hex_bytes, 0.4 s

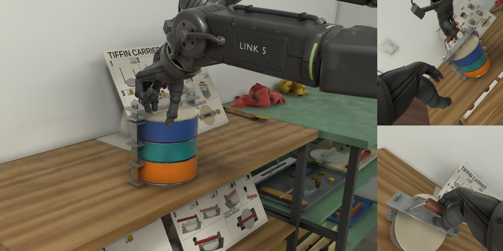R -45 194 937, 0 100 -5, -64 4 77, 18, tips 12 24 104, 20 55 105, 5 55 105, -9 34 55, -18 33 50. L -44 200 717, -12 98 15, 59 19 -79, 46, tips 13 -10 105, 20 -69 105, 6 -69 105, -8 -34 56, -18 -33 50. Base. Camera 414, 1 29 96, 100 -3 0

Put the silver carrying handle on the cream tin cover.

8008008008008008008738007D180080082D80080082780080E7FE8098008008008008008008008008006DC800800800800800800800800800800800800800800800800800800
